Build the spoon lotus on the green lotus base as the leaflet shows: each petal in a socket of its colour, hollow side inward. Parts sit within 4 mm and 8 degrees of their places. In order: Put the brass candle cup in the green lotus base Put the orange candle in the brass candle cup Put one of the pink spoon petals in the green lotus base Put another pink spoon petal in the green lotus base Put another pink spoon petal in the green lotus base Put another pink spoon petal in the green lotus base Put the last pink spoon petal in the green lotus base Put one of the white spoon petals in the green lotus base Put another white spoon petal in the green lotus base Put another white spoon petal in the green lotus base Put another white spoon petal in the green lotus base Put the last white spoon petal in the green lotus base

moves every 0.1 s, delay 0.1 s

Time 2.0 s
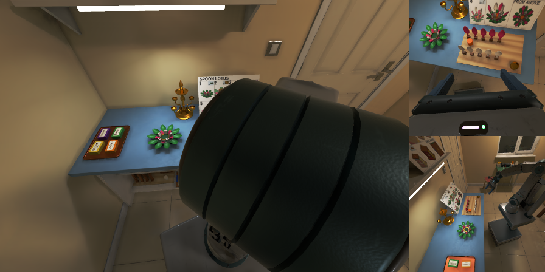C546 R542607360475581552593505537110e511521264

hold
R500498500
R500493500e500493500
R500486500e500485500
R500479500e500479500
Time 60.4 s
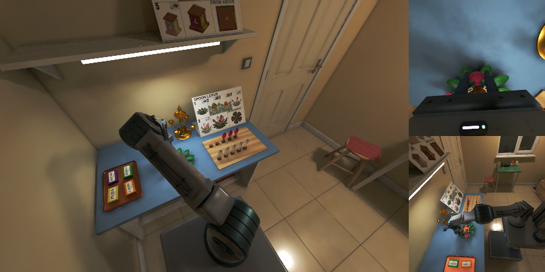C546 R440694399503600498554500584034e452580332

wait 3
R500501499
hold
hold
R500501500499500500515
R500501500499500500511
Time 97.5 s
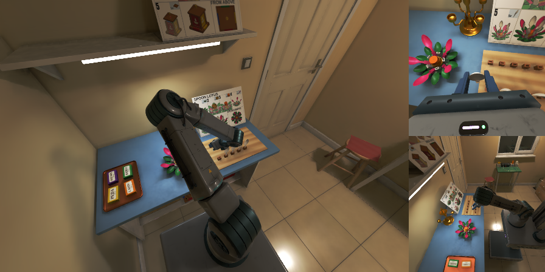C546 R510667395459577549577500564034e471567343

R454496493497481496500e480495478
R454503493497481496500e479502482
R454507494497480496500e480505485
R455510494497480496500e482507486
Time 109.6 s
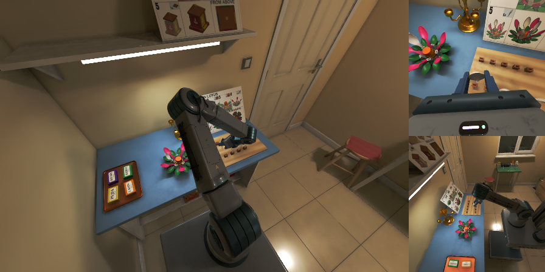C546 R524668399452576543567500574034e484571353

R461497482498464496500e481503491
R460502482498464496500e479505491
R460504482499464496500e478505490
R461504482499464496500e476505488
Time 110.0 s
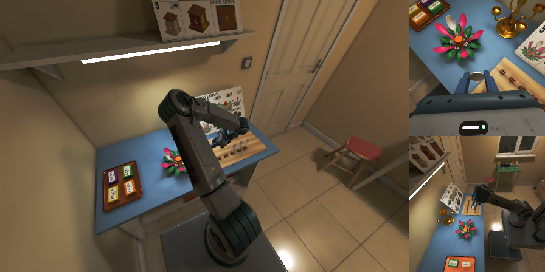C546 R508666391442580513522500598034e477571349

R462505482500465496500e475505485
R464507482501465496500e474506484
R465509482502465496500e474507483
R466509483501465496500e484496483
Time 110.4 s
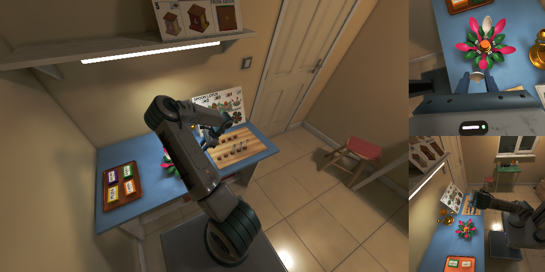C546 R492668384448584485471500596034e467573343

R467509484501465496500e508472487
R468508486503465497500e525460491
R467508488504465498500e525466494
R464510486504465498500e515480494
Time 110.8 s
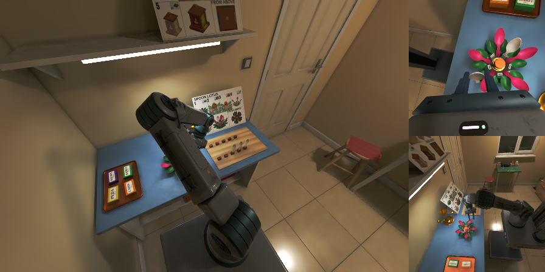C546 R478672377466587464428500570034e467565338

R461511486504467498500e505489494
R460512486504475498500e492499492
R462513487502484499500
R472515492501493500500
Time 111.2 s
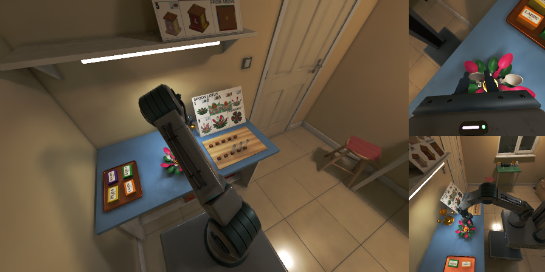C546 R463677371486590458405500531034e470560336

R484515498
R495510501
R499506501500500500500
R500503501
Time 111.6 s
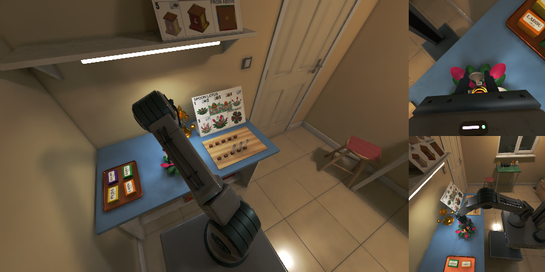C546 R455682369489590458403500525034e465564335

R500501501
hold
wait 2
R500500501
R499501502
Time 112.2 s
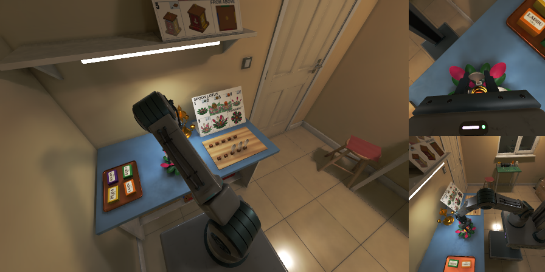C546 R455683370489590458403500525034e465564336

R499503502
R499504502
R500505502
R500505502
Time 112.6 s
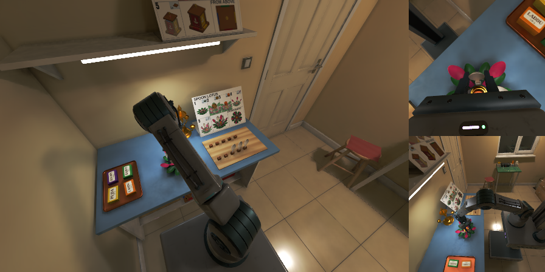C546 R454684371489590458403500525034e465565336

R501505502
R501504502
R501504502
R501504502
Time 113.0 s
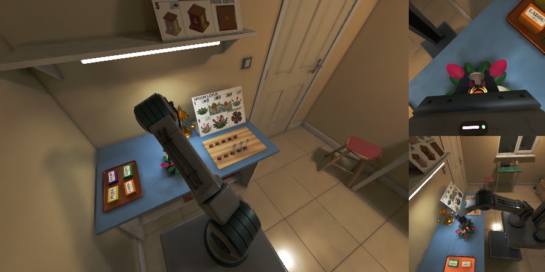C546 R455686371489590458403500525034e465567338

R501505502
R501505502
R501504501
R501502501
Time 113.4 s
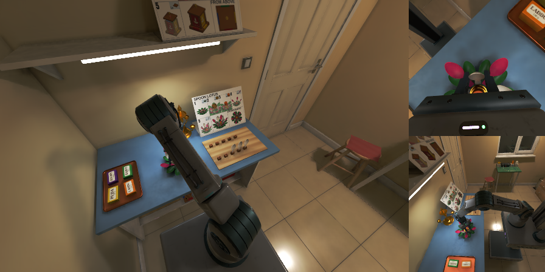C546 R455688372489590458403500525034e465569339

hold
hold
R500500500
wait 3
R500500500500500500514
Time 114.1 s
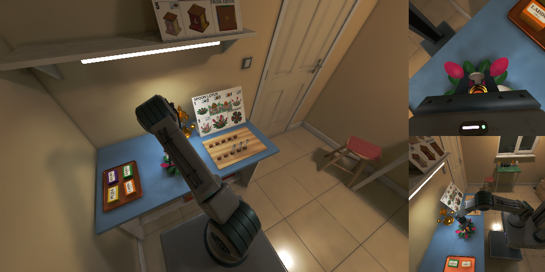C546 R455688372489590458403500525034e465569339

R500500500500500500511
hold
hold
R500497500
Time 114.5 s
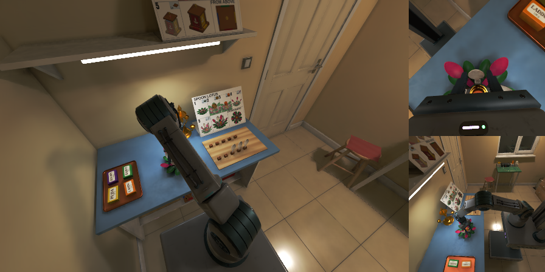C546 R455688372489590458403500525045e465569339

R500490500
R503480501500502500500
R512470503499506500500
R524467506498512501500
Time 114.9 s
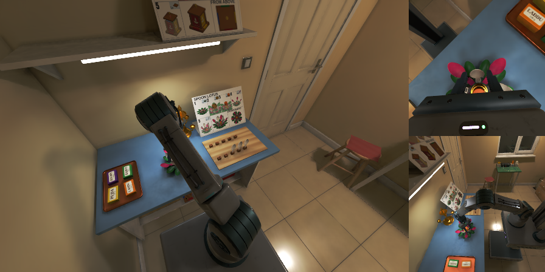C546 R456683372488590459404500527045e466566338

R536474509497522502500
R541485510496531502500
R541492510496535502500
R538496510496536503500e527493511
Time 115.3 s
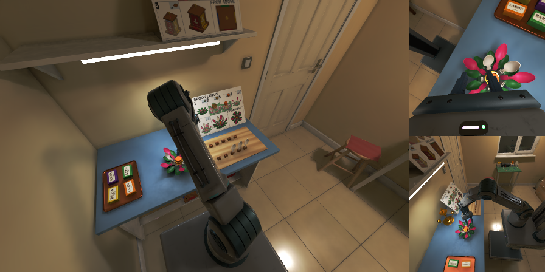C546 R470673376472588462419500558045e476558339

R537498511497536504500e526495511
R538500512497536504500
R540503512498535504500
R541505511499535504500
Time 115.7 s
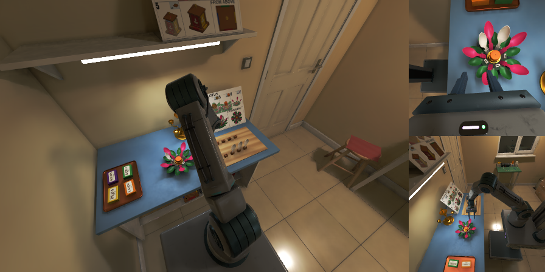C546 R485673381451585478458500591045e488555343

R540505511499536504500
R540504512499536504500e526500508
R540503514500536504500e525501507
R541503514501535504500e525501507
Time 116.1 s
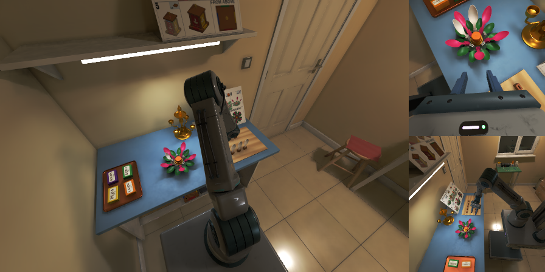C546 R502675386442581504508500600045e500554348

R543503514502536504500e525501506
R544503513502536504500e523502505
R545503512503536504500e521502505
R546504512503535504500e520504505
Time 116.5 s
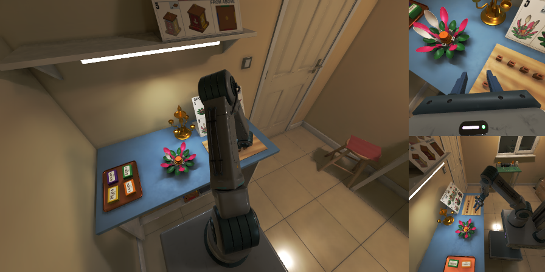C546 R520676391447577536556500583045e510555350

R550506512503535503500e518507507
R551508513503530502500
R549509515503521501500
R541511515502512500500
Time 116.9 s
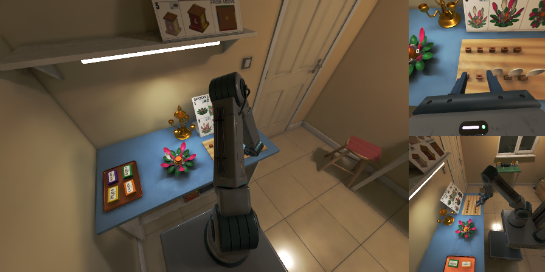C546 R540679397466573559587501550045e518558353

R526511514
R511510510
R502507506500500500500
R500504503
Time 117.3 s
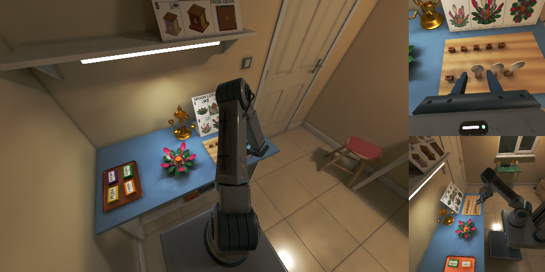C546 R550683402470572562590500544045e524564357

hold
R499501500
hold
hold
R500500500
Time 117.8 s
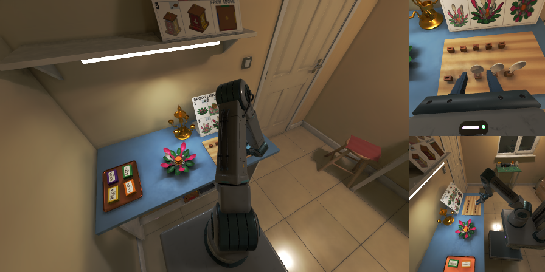C546 R549684402470572562590500543045e524565358

hold
R500502502
R498505505
R496509509500499500500
R494512511
R495513511
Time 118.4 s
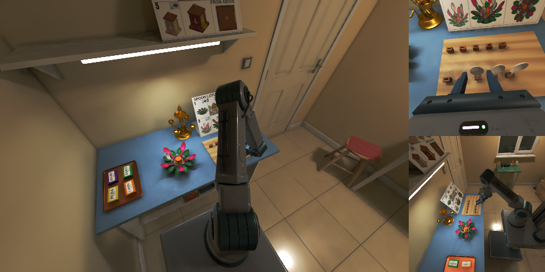C546 R549686404470572562590500544045e524567359

R496511509
R497507506
R498504503
R499501502
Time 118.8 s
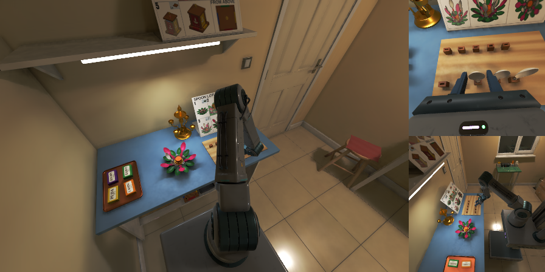C546 R547690408469572562590500544045e523571362

hold
hold
R500500500500500500460
R501500500500500500460
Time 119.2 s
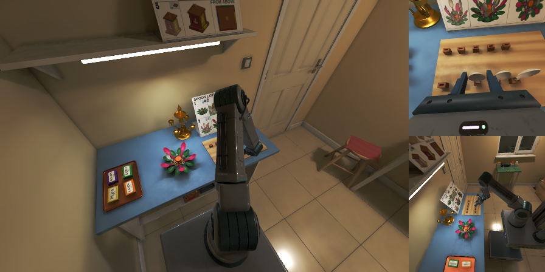C546 R547691408469572562590500544045e523571362

R501500500500500500464
hold
R500499500
R500493500
R499484501
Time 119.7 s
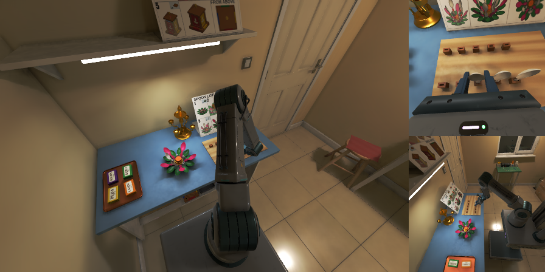C546 R547691408469572562590501544034e523571362

R493478501
R484477501
R468481499498500499500
R454485498497501498500
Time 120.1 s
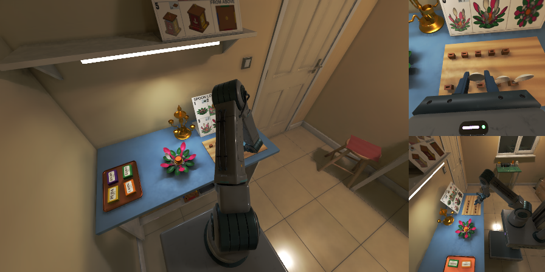C546 R544683409469572562590500544034e520564358

R446490498496502498500
R444493499495502498500
R445496499494502498500
R446498499494501497500
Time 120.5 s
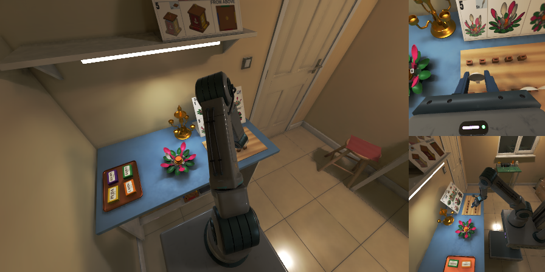C546 R523678408473576558591500542034e506556350

R445500497494501497500
R445501496494502497500
R444501497494502497500
R444501499495502497500
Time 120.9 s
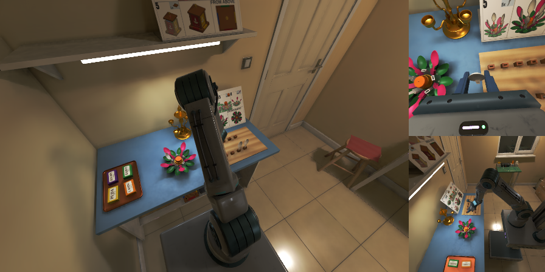C546 R501678407477582552592500540034e493551342

R445500499495502498500
R446500497494501498500
R446500496494501498500
R446502496495501498500
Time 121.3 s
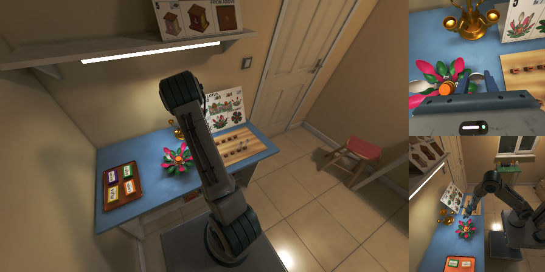C546 R478678406481587546593500538034e485550337

R449504496497501499500
R456505496
R469506496
R483508496
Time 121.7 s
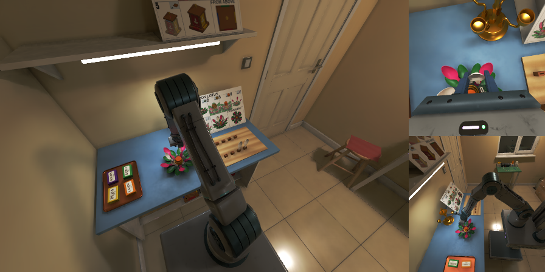C546 R457680405484589542593500536034e481552336

R494508498500500500500
R499506499
R500503499
R500501500
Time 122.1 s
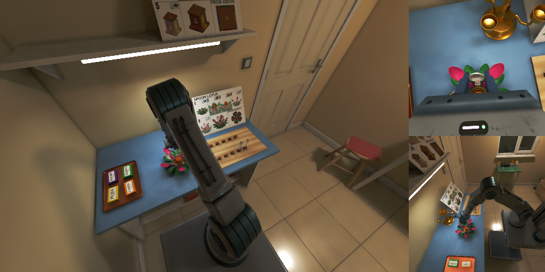C546 R453683404484589542593500536034e476555336

R500501500
hold
hold
hold
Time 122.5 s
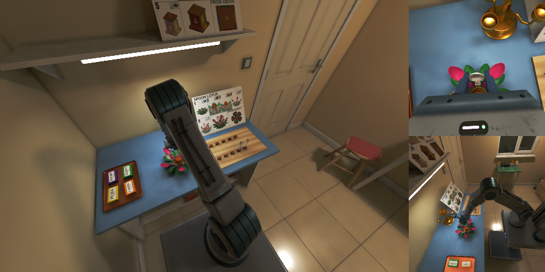C546 R452683403484589542593500536034e476555336

hold
R499501501499501501500
R499503501
R500504500
R500505498
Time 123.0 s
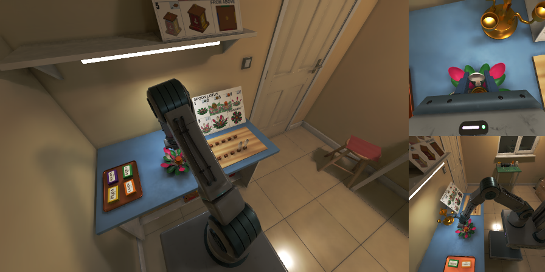C546 R452684404484590541593501536034e477555337

R500505497
R500505498
R501505499
R501505499
